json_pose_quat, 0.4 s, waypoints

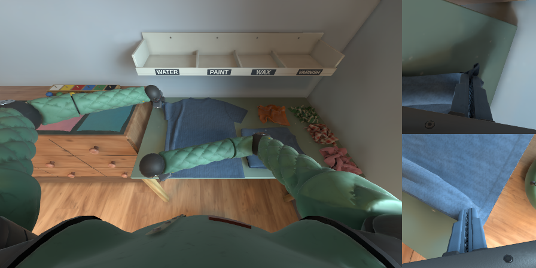R 415 185 826, 33 1 -94, -76 -59 -27, 2. L 904 289 845, 55 4 -83, 83 -2 55, 4. Base. Head 0 52. Camera 138 5 1482, 61 0 -79, 0 -100 0
{"right": {"position": [0.415, 0.185, 0.826], "rotation": [0.081, -0.880, 0.445, -0.146], "gripper": 0.002}, "left": {"position": [0.904, 0.289, 0.845], "rotation": [0.191, 0.678, 0.675, 0.219], "gripper": 0.004}, "base": [0.000, 0.000, 0.000], "head": [0.001, 0.906]}

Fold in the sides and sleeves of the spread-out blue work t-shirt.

{"right": {"position": [0.416, 0.194, 0.814], "rotation": [0.031, -0.883, 0.437, -0.166], "gripper": 0.000}, "left": {"position": [0.906, 0.319, 0.808], "rotation": [0.112, 0.696, 0.700, 0.112], "gripper": 0.000}}
